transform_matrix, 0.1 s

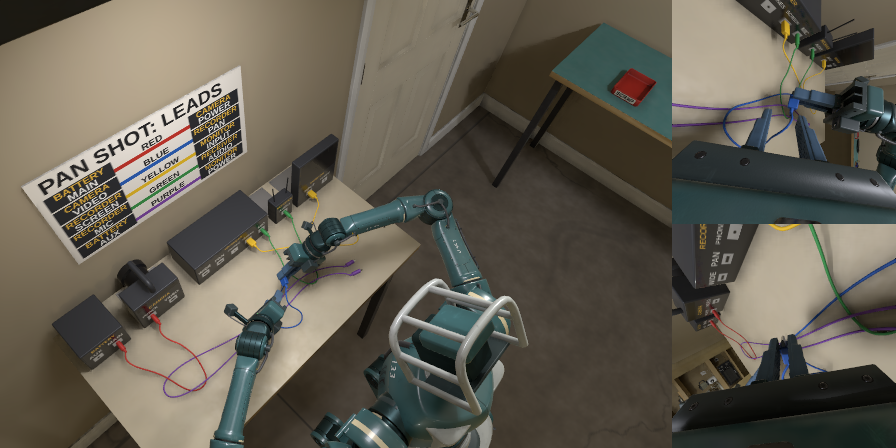R 522 24 96, 26 59 -77, -31 -70 -64, 12. L 480 105 122, 41 -71 -57, -21 -68 70, 34. Base. Camera 89 465 1316, 30 -46 -83, -74 -67 10
right matrix: 0.916 -0.308 0.258 0.522 -0.402 -0.702 0.588 0.024 0.000 -0.642 -0.767 0.096; gripper: 0.012
left matrix: 0.885 -0.214 0.414 0.480 0.169 -0.681 -0.713 0.105 0.435 0.700 -0.566 0.122; gripper: 0.034
base: 0.000 0.000 0.000

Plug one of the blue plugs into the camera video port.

right matrix: 0.952 -0.215 0.217 0.524 -0.306 -0.675 0.671 0.046 0.002 -0.705 -0.709 0.097; gripper: 0.000
left matrix: 0.882 -0.212 0.422 0.485 0.179 -0.676 -0.714 0.094 0.437 0.705 -0.558 0.115
base: 0.000 0.000 -0.001
